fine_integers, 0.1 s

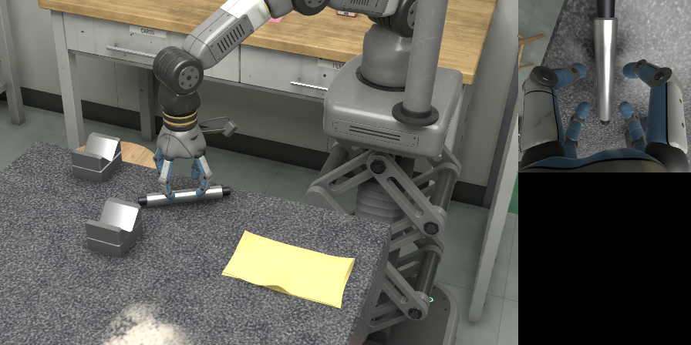R 302 432 859, 0 -1 -100, 19 98 -1, 59, tips 0 -36 123, 36 0 123, 0 36 123, -36 0 123. Camera -209 1466 1650, 28 -79 -55, -94 -35 3
30196,43215,85921,-2970,-31231,102,5874,0,-3634,12301,3595,0,12333,0,3580,12337,-3592,0,12329

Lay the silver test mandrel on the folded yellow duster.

30210,43213,84446,-2973,-31240,80,5878,0,-3608,12372,3630,0,12339,0,3615,12342,-3631,0,12359
